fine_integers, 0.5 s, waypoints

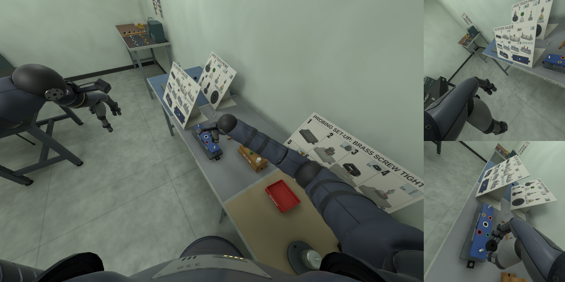R 595 -15 136, 0 0 -100, 97 26 0, 21, tips 14 27 124, 23 64 126, 6 63 125, -10 43 56, -22 42 50. L 518 360 333, 0 0 -100, -99 -17 0, 73, tips 15 -3 125, 24 -91 126, 6 -91 126, -10 -40 66, -21 -39 59. Base. Head 0 50. Camera 128 0 678, 64 0 -77, 0 -100 0
59472,-1459,13619,19086,24927,-45,2116,1417,2740,12429,2344,6377,12571,613,6335,12490,-993,4299,5611,-2169,4178,5047,51819,36029,33299,24005,-20200,39,7320,1478,-278,12467,2416,-9103,12570,637,-9093,12591,-973,-3988,6595,-2107,-3901,5937,0,0,0,-6,8710

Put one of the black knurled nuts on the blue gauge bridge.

59424,-1534,11824,19301,24860,87,546,1668,4014,12191,2244,5477,12271,695,6038,12375,-1005,4321,5606,-2104,4129,5078,51753,36009,33352,24008,-20201,40,7324,1486,-301,12469,2412,-9175,12567,632,-9171,12590,-977,-3984,6598,-2089,-3898,5938,-1,0,3,117,8700
